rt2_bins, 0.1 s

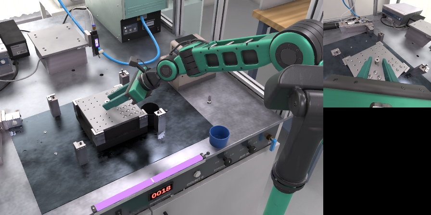R 585 729 113, -1 77 -64, 100 1 0, 40. Camera -258 352 878, 74 17 -66, 23 -97 1

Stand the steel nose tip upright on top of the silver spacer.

0 128 122 135 128 128 128 176
